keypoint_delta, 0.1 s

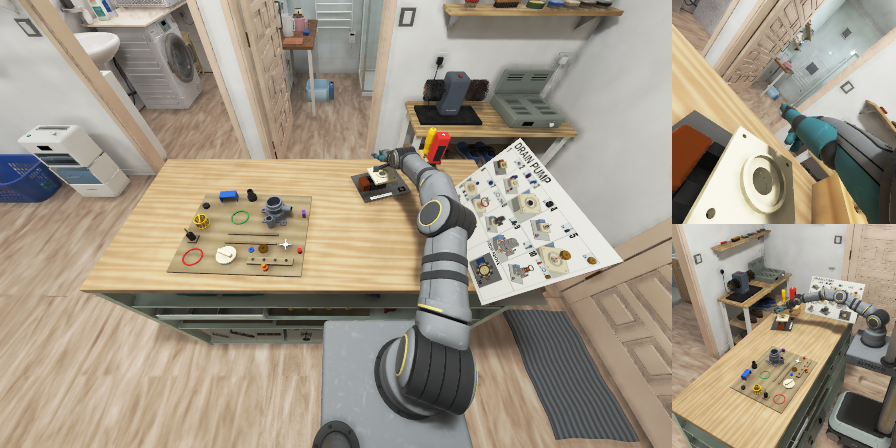R 188 611 741, -2 97 23, -5 -23 97, 0, tips 54 80 67, 19 67 88, 4 71 93. Base. Head 0 53. Camera 678, 0 80 60, 100 0 0

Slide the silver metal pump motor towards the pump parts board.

R500520502501499503502499503i500500500m500500500 B500500500 E501500
